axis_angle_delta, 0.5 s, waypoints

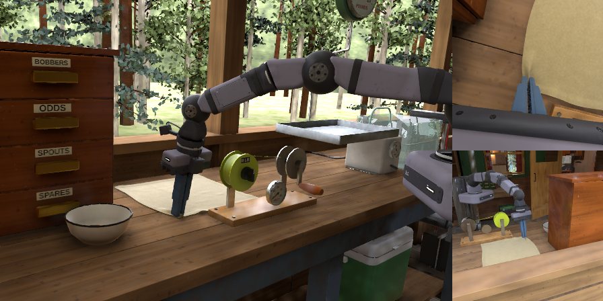R 655 -199 18, 15 -10 -98, -61 -79 -1, 4. Camera 484 834 398, 5 -98 -20, -100 -7 6

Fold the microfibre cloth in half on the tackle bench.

position: -0.1 -5.8 4.0; rotation: -0.68 -0.51 -0.52 1.8; gripper: 0.5
